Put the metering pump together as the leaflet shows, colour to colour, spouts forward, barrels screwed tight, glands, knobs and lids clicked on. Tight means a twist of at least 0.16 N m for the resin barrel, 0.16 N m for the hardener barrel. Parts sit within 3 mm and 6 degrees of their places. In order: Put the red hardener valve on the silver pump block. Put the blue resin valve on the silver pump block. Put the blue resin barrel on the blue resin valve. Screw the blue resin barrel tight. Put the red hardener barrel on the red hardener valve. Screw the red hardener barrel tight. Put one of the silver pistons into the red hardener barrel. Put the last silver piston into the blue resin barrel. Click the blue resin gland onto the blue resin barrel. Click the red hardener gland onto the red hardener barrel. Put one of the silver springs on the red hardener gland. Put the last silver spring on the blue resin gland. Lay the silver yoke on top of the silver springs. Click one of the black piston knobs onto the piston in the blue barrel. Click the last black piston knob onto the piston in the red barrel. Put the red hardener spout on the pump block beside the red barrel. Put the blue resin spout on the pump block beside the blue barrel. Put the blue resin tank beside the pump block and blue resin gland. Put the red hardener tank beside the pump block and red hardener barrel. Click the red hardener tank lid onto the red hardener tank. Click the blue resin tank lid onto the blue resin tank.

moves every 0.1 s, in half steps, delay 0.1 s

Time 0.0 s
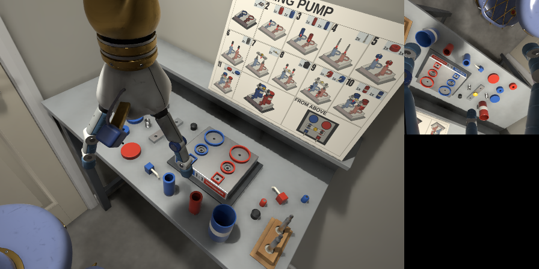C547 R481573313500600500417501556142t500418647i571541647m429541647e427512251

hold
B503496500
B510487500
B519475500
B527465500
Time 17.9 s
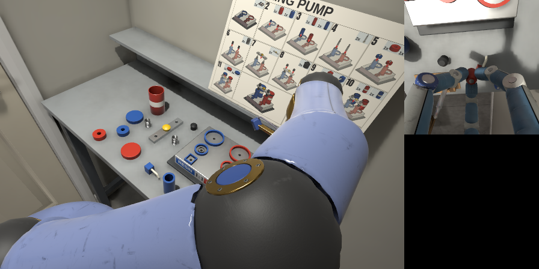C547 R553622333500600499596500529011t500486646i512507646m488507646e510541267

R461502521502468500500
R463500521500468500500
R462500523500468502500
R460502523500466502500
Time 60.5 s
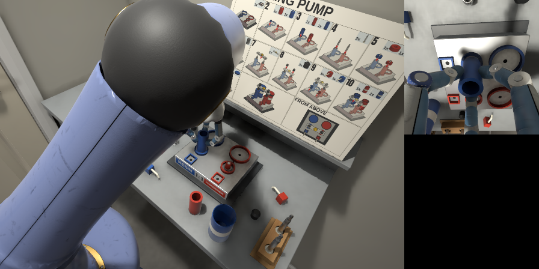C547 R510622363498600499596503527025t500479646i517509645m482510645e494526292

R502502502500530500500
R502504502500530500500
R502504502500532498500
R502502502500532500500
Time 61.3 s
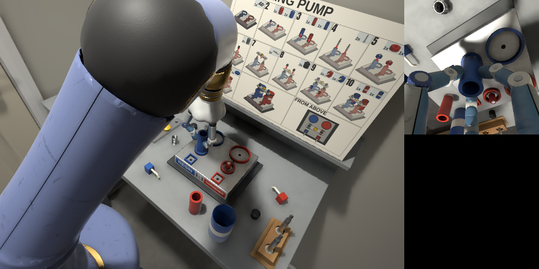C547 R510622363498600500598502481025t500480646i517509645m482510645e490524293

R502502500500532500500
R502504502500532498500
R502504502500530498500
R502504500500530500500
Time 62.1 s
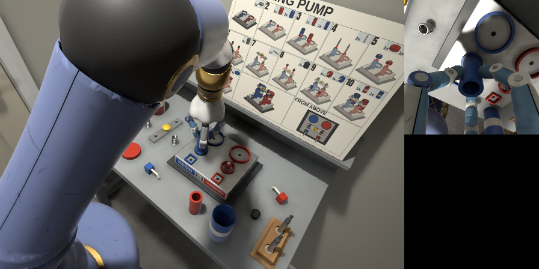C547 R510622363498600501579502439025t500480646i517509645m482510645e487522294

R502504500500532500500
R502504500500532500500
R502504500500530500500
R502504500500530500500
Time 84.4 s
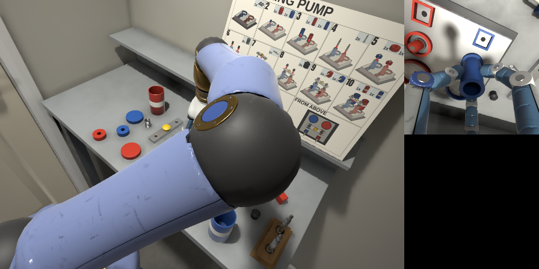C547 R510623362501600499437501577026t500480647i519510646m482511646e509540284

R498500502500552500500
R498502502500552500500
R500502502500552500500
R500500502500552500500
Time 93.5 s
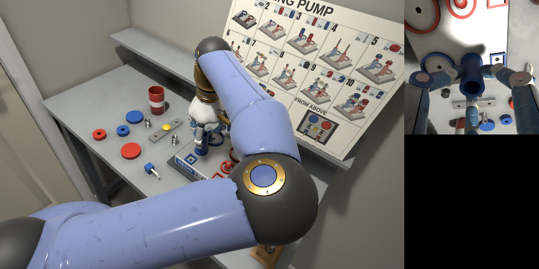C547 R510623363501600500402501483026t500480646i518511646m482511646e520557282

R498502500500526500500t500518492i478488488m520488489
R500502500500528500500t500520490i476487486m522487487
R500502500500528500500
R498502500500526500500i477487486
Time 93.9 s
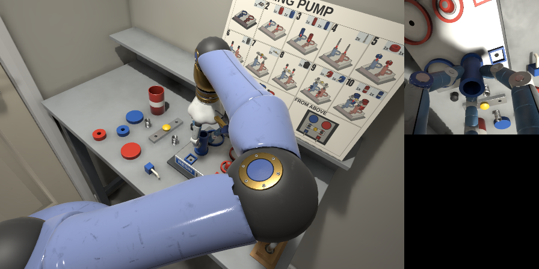C547 R510623363501600499400501502025t500480646i518511646m482510646e519555282

R498502500500526500500m522488487
R498502500502528500500
R498500500502528500500
R500500502500526502500
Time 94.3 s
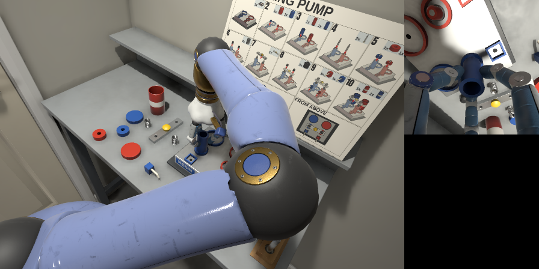C547 R510623363501600500403501522025t500480646i518511646m482510646e518553282

R500502502500526502500
R498502500500528500500
R498502500500528500500
R498500502500526500500
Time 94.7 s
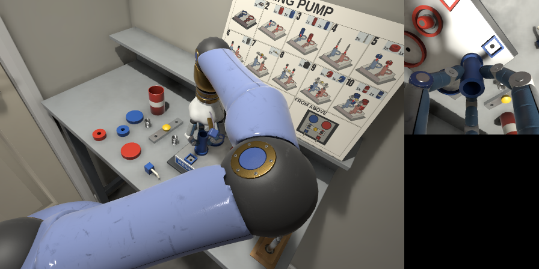C547 R510623363501600499409501541025t500480646i518511646m482510646e517551282

R498500502500526500500
R498502502500526500500
R500502502500526500500
R500502500502528500500
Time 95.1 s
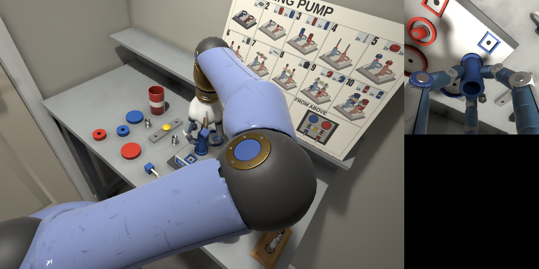C547 R510623363501600499419501558025t500480646i518511646m482510646e516549283

R498500502502528500500
R498500502500528500500
R500502502500526500500
R500502502500526500500
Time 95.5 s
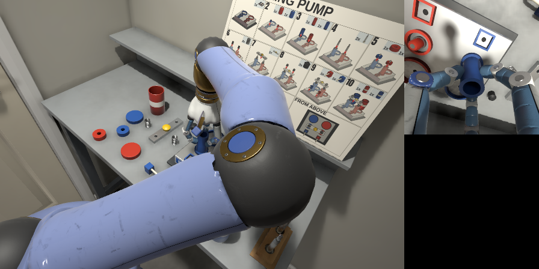C547 R510623362501600499432501574025t500480646i518510646m482511646e515547283

R498502500500526502500
R498500502500528500500
R498500502502528500500
R498502502502526500500
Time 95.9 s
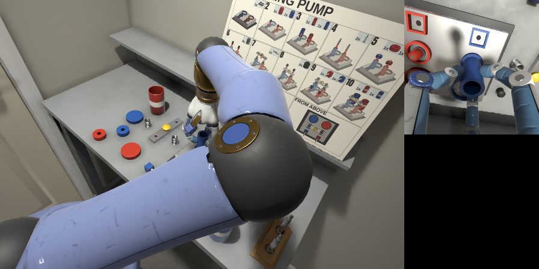C547 R510623362501600499448501585025t500480646i519509646m483512646e513545283

R498502500500520500500i475489487m520486488
R498502502500514500500
R498500502500510500500
R500500500500500500500t500520490i474491486m519484488
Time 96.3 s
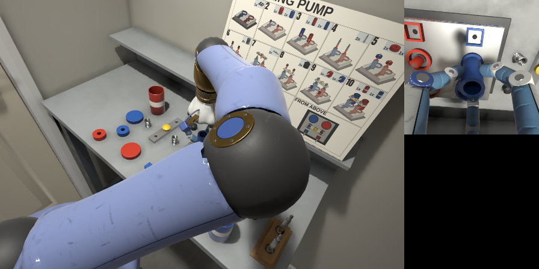C547 R510623362501600499459501591026t500480646i520509646m484513645e512543283

hold
hold
hold
Ri473491486m518483488
Rt500517492i478491489m516487491
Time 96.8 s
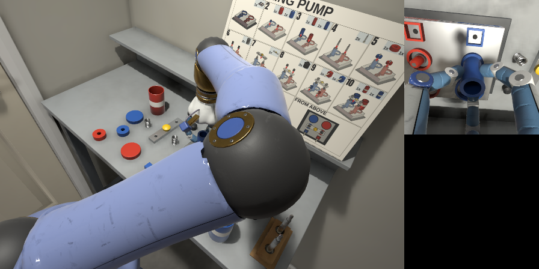C547 R510623362500600499458501591026t500480646i519509646m484513646e512543283

Rt500507497i490497496m507494497
Rt500499500i501500500m500501500
Rt500499500m499501500
Rt500498500i501501500m499501500
Rt500498500i501501500m498501500
Rt500495500i503503500m496502500
Rt500489500i508506500m490504500
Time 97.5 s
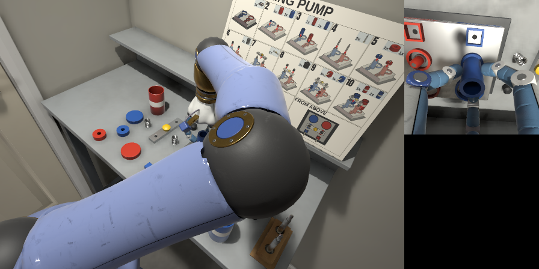C547 R510623362501600499458501591032t500477647i522511646m481514646e512543283

Rt500489500i508506500m490503500
hold
Rt500497500
Rm498500500
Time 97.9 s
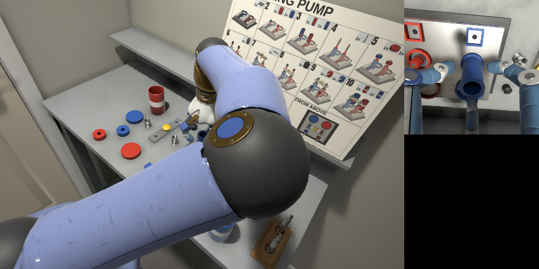C547 R510623362501600499458501591052t500465647i530516646m471517646e512543283

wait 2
R500496500
R500492500
R500488500
R500484500
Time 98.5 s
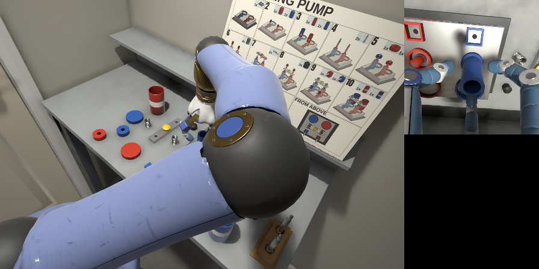C547 R510622362501600499458501591053t500465647i530517646m470517646e512543283

R500476500
R498470500
R498464498500498500500
R501462496500494500500
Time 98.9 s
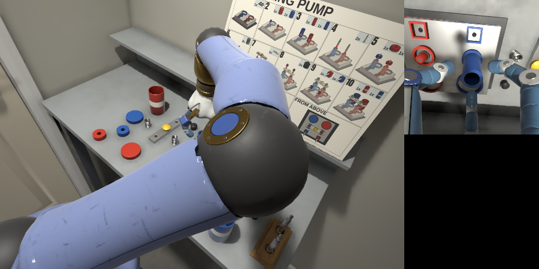C547 R510618362501600499458501591053t500465647i530517646m470517646e511541283

R499466490500484500500
R496470483500474500500
R498478473498468500500
R497488467498466500500
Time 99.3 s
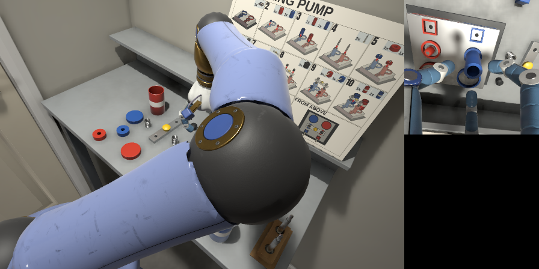C547 R510610360501600500448501586053t500465647i530517646m470517646e510539279

R497496463500466502500
R495500463500466502500
R495502463500468500500
R495504463500468500500e507514463
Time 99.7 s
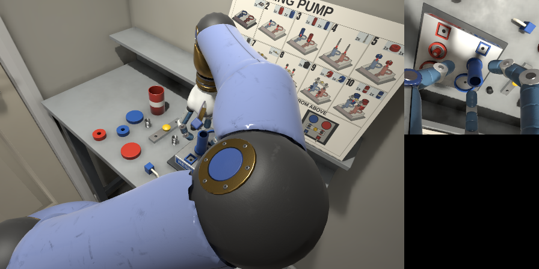C547 R509609353501600500428501570053t500465647i530517646m470517646e510540272

R495502463498466500500
R497502463498466502500
R495502463498468502500
R495502461500468500500
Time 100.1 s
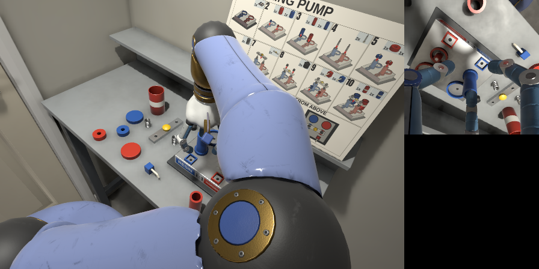C547 R508609345501600500413501550053t500465647i530517646m470517646e511542264

R495502461500468500500
R495504463500466502500e505524464
R495504463498466502500
R495504461498466500500
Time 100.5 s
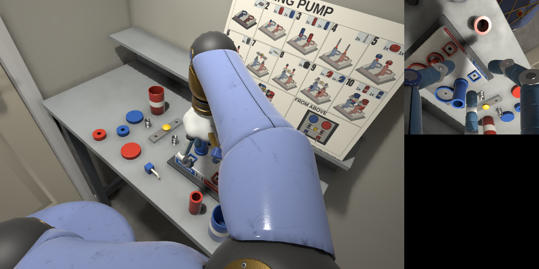C547 R507610337501600500404501527053t500465647i530517646m470517646e512546255

R495502461500468500500
R495504463500468500500e503526464
R495508465498468500500
R497514467498466502500
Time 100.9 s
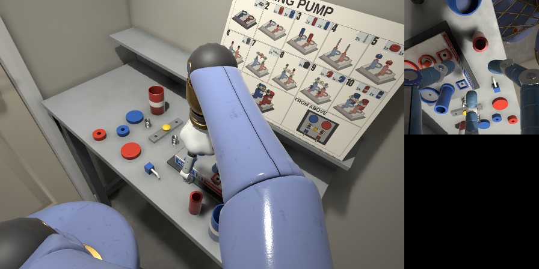C547 R506611329501600500400501503053t500465647i530517646m470517646e512551247

R496520473500466502500
R497528477500470500500e497516477
R498534486498480500500e490498484
R499536492498490500500
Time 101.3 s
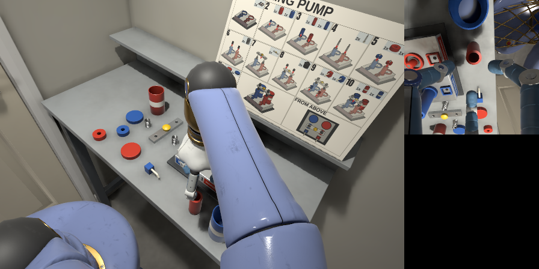C547 R506615323501600500402501478053t500465647i530517646m470517646e512556241

R501534496
R500530500
R500526500
R500520502
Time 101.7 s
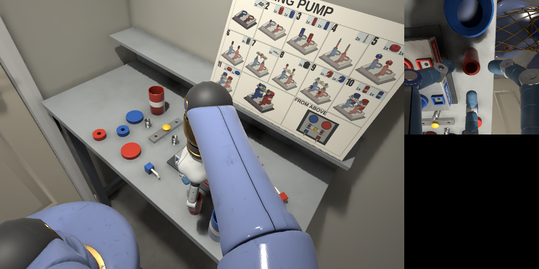C547 R506623321501600499403501474053t500465647i530517646m470517646e512557241

R500514500
R500508500
hold
hold
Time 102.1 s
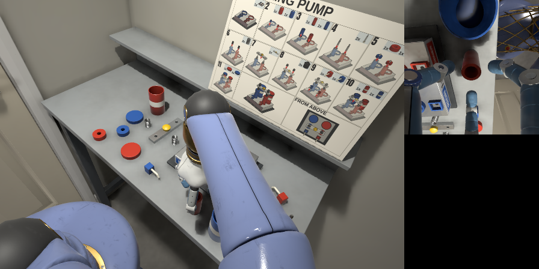C547 R506626322501600499403501474053t500465647i530517646m470517646e513558241

R500500500
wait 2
R500506500e498494500
R500514500e496488501
R500520500e496486501
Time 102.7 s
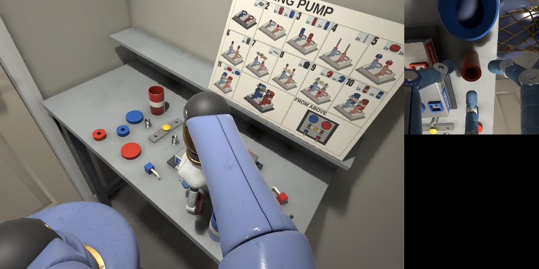C547 R506627322501600500403501474053t500465647i530517646m470517646e513557241

R500524500e497490504
R500524500
R500522500
R500516500
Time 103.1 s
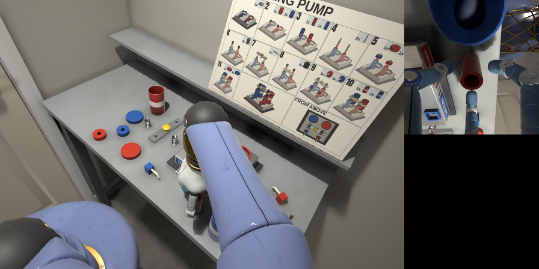C547 R506632322501600499403501474053t500465647i530517646m470517646e512556242

R500512500
hold
hold
hold
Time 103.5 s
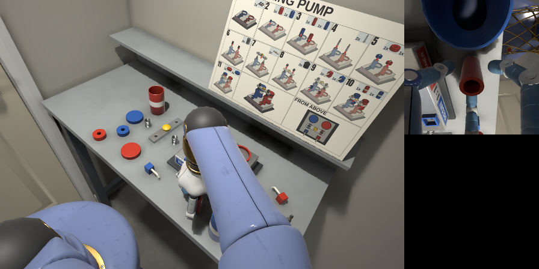C547 R506634322501600500403501474053t500465647i530517646m470517646e513557242

Rt500505500i496498500m504498500
hold
Rt500505500i496498500
Rt500505500i496498500m503498500
Rt500505500i496498500m503498500
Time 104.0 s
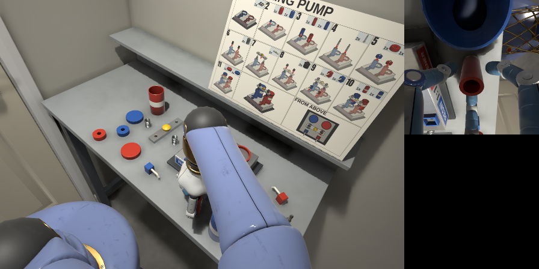C547 R506634322501600500403501474045t500470647i526515646m474515646e513556242

Rt500505500i496498500m503498500
Rt500505500i496498500m503498500
Rt500505500i496498500m503498500
Rt500505500i496498500m503498500
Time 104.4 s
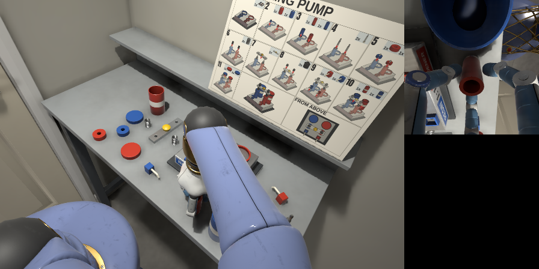C547 R506634322501600500403501474034t500477647i522513646m477513646e513556242

Rt500505500i496498500m503498500
Rt500501500i496498500m504498500
Rt500503499i497498499m503498499
Rt500509496i490494495m510494496
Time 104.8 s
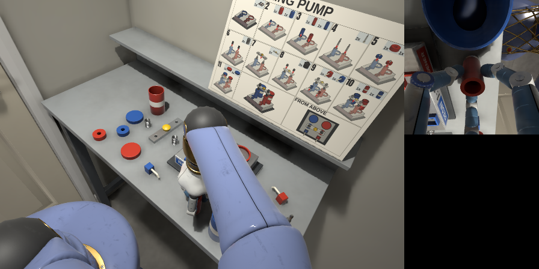C547 R506634322501600500403501474029t500479647i519511647m479512647e513556242

Rt500515493i483490491m516491492
Rt500516492i481489489m518490490
Ri482490490
hold
